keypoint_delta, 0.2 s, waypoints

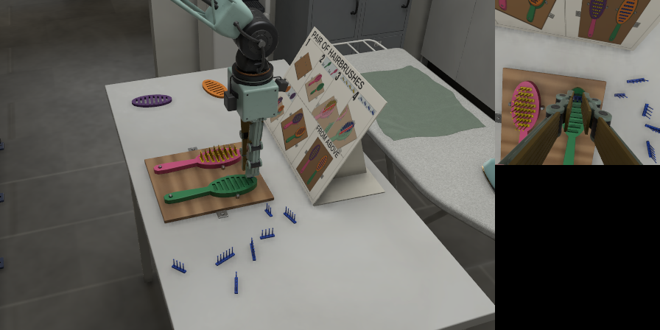R 17 828 1103, 0 100 0, 32 0 -95, 17. Base. Camera 1779, 1 60 80, 100 -1 0

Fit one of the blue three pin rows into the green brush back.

R500512500506500484496500516 B500501500
